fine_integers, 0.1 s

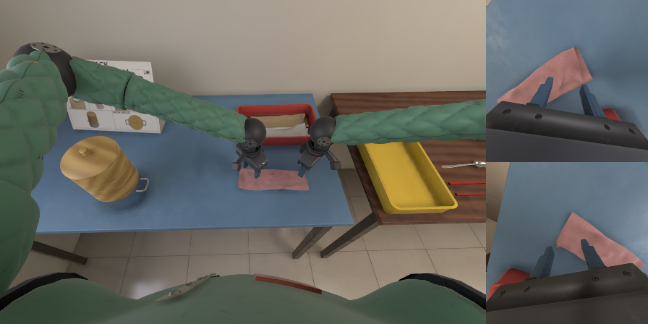R 575 -238 69, 0 3 -100, -72 70 2, 53. L 571 -32 70, 2 -3 -100, 75 67 0, 52. Base. Head 0 55. Camera 136 -3 753, 57 0 -82, 0 -100 0
57481,-23767,6934,-12127,28791,457,5253,57052,-3158,7007,12721,28444,-250,5226,0,0,0,20,9588

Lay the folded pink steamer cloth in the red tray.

57272,-23765,6868,-9912,29674,553,4953,57067,-2422,6959,10476,29395,-392,4926,3,1,1,27,9588
